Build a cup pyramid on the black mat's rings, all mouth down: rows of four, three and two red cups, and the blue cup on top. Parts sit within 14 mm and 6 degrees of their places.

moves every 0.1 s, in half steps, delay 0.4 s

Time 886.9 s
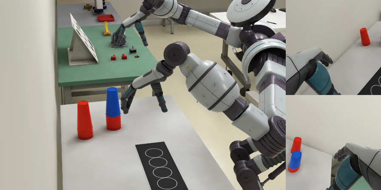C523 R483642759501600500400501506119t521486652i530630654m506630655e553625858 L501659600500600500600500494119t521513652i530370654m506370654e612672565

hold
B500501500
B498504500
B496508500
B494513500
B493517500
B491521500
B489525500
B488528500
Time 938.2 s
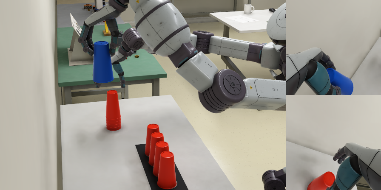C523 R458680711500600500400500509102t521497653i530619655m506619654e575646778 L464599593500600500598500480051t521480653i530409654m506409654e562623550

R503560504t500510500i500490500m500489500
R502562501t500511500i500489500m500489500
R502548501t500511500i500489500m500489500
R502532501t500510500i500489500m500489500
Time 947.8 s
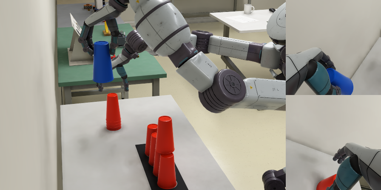C523 R462680702500600500400500506102t521497654i530619655m505619655e573645775 L464599593500600500598500480051t521480653i530409654m506409654e562623550

hold
hold
hold
R500516500m500499500
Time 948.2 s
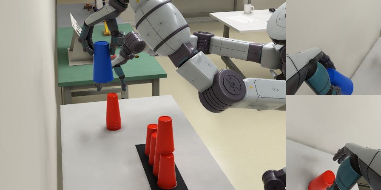C523 R459684712500600500400500509102t521497654i530619655m505619655e576648779 L464599593500600500598500480051t521480653i530409654m506409654e562623550

R499532497501500498500t500503500i500497500m500495500
R498552499t500507500i500493500m500492500
R498558499t500510500i500490500m500489500
R500558500t500510500i500490500m500489500
R500548500t500509500i500491500m500489500
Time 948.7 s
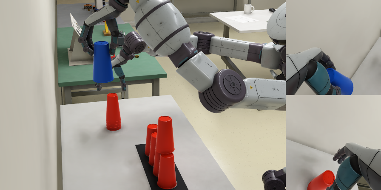C523 R459685712499600500400499509102t521497654i530619655m505619655e577648780 L464599593500600500598500480051t521480653i530409654m506409654e562623550

R500532500t500509500i500490500m500489500
R500516500t500509500i500490500m500489500
R500506500t500509500i500490500m500489500
Rt500509500i500490500m500489500
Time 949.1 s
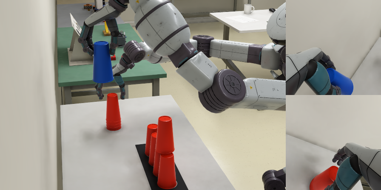C523 R459697712500600500400500509082t522506654i530609655m506608655e577653780 L464599593500600500598500480051t521480653i530409654m506409654e562623550

Rt500509500m500494500
Rt500497499i500493499m500500499
R500490500t499501499i500498499m500498499
R500476500t500504499i500496499m500496499
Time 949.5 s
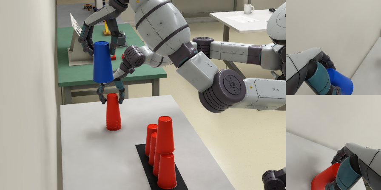C523 R459701712500600500400500509058t522517654i530597655m506594655e577656780 L464599593500600500598500480051t521480653i530409654m506409654e562623550

R500450500t500507500i500498500m500497500
R502428501t500507500m500497500
R503406499
R501396498i500497499m501496499
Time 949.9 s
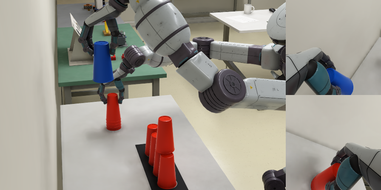C523 R459701712500600500400500509053t522517653i530590655m505591654e577655780 L464599593500600500598500480051t521480653i530409654m506409654e562623550

R500398500t500506499
R502410496
R511430481
R521450461500496500500
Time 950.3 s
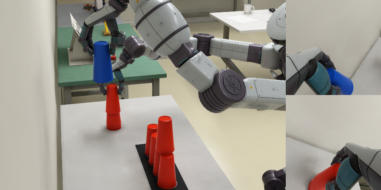C523 R459687712500600500400500509051t522519654i530590655m505591655e576649779 L464599593500600500598500480051t521480653i530409654m506409654e562623550

R535472440500492500500
R548484421500492500500
R555494409500490500500
R556500407500488500500
